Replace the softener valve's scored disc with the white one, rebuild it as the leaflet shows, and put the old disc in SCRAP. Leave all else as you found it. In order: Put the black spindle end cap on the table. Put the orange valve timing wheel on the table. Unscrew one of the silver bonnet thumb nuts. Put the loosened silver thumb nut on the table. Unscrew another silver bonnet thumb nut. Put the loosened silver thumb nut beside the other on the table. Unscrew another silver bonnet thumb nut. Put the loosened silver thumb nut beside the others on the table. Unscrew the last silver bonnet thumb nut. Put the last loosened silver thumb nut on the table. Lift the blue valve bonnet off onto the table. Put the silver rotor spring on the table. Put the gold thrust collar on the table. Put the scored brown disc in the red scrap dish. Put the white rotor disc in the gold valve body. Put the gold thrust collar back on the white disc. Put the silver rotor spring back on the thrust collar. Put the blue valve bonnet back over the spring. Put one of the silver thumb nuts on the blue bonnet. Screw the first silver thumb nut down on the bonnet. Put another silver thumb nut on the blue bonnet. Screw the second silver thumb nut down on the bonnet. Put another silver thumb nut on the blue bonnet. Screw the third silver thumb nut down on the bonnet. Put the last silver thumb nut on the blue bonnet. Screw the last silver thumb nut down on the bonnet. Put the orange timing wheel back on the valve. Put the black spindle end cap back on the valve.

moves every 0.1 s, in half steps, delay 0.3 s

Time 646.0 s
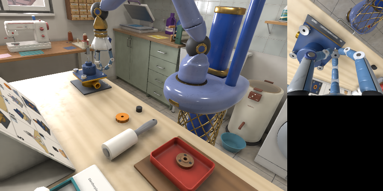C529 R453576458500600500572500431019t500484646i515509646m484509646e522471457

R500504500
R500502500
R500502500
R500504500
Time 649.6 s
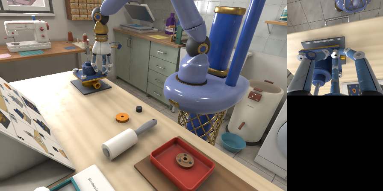C529 R454581458500600500501500400019t500484646i515509646m484509646e521472452

Rt500505498i492497496m508496496
Rt500499500i499500500m501500500
Ri501500500m499500500
Rt500498500i501501500m499501500
Rt500498500i501501500m498501500
Rt500497500i502501500m498501500
Rt500497500i503502500m497502500
Rt500497500i502501500m498501500
Rt500497500
hold
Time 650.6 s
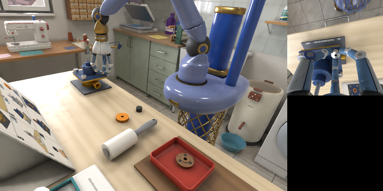C529 R454581458500600500501500400026t500480646i518511646m481511646e521472452

Rt500498500i501500500
hold
Rm499500500
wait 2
R500500500500486500500
R500500500500470500500
R500500500500462500500
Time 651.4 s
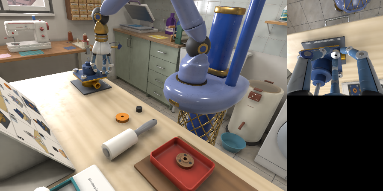C529 R454581458500600500501500400032t500476646i521512646m479512646e521472452

R502500501500462500500
R501500498500464500500
R500500500500464500500
R500500500500462500500
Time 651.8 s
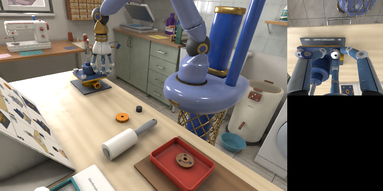C529 R454581458500600500526500403032t500476646i521512646m479512646e521472454

R500500500500464500500
R500500500500464500500
R500500500500462500500
R501498498500462500500
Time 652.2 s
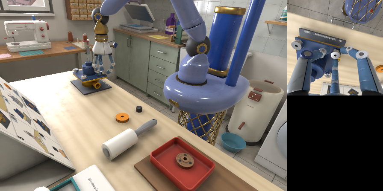C529 R454581458500600500548500412032t500476646i521512646m479512646e521472455

R501498498500466500500
R500500500500480500500
hold
R500500500
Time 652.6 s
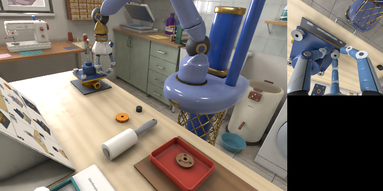C529 R454581458500600500571500429032t500476646i521512646m479512646e521472457

R501500498500500500500
hold
hold
Rt500504500i497498500m504498500
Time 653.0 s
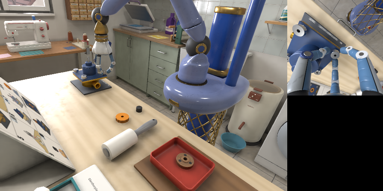C529 R454581458500600500575500433032t500476646i521512646m479512646e521472457

hold
Rt500504500i497498500m504498500
Rt500504500i496498500m504498500
Rt500504500m504498500
Rt500499500i496498500m500499500
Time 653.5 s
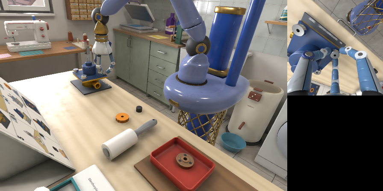C529 R454581458500600500575500433024t500480646i518510646m483510647e521472457

R502500501500524500500t500501499i499500500m501499499
R502500501500568500500t500505498i495497498m507496497
R500500500500600500500t500510496i490494495m512493494
R500500500500612500500t500512496i487493493m515489492
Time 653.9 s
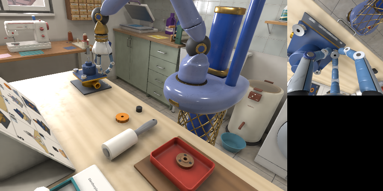C529 R454581458500600500570500429022t500480647i516509647m483510647e521472457

R499500502500588500500t500511495
R499500502500542500500
R499500502500512500500
Rt500506497i491496496m508491495
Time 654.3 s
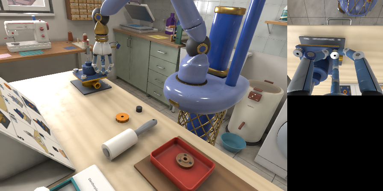C529 R454581457500600500506500400019t500483646i514508646m485511647e521472453

Rt500507497i490495495m510490494
Rt500509496i489495494m511489493
Rt500510495i487494493m513488492
Rt500505498i493497497m507494497
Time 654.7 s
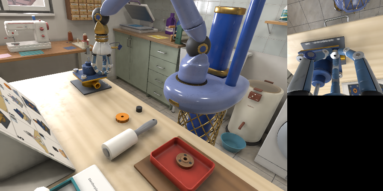C529 R454581457500600500500500400019t500482646i515508646m485511647e521472453

Rt500499500i500500501m500500501
Ri501500500m499500500
Rt500498500i501501500m499501500
Rt500498500i502501499m498501499
Rt500497500i502501499m498501499
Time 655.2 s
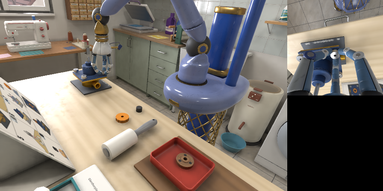C529 R454581458500600500501500400022t500481646i516509647m484512647e521472453

Rt500494500i506503499m494502499
Ri505503500m495501500
hold
Ri502501501
R501500498500474500500
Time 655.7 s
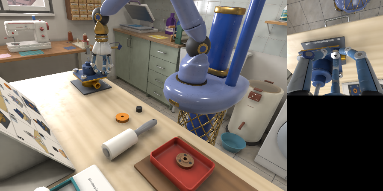C529 R454581458500600500501500400031t500477646i520511646m480513646e521472453

R501500498500430500500
R500498500500424500500m500499500
R499498502500460500500
R500500500500490500500
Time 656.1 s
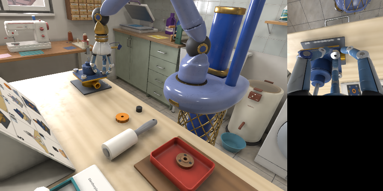C529 R454581458500600500515500401036t500474646i523513647m478514647e521472454

hold
hold
hold
R510498504
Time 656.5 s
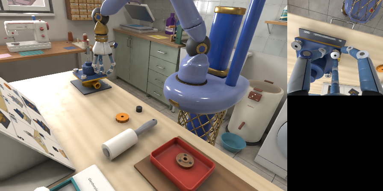C529 R454581458500600500541500409035t500474646i523513647m478513647e521472455

R520498510
R523498512
R520500510m501500500
R507500507
